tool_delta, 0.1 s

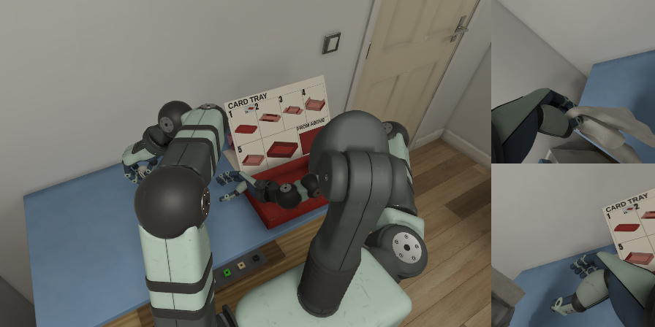R -69 727 620, -93 34 -16, -17 0 99, 61, tips 12 3 105, 18 76 105, 3 77 105, -11 77 102. L -232 552 517, -3 100 2, 100 3 -3, 0, tips 14 -37 102, 18 -48 104, 3 -47 104, -10 -45 102. Base. Camera 911, 0 71 71, 100 0 0

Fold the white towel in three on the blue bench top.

R500500500500500500501t500500500i500500500m500500500r500501500 L500499500501498486501t500489495i499508497m500502499r500500500 B500500500
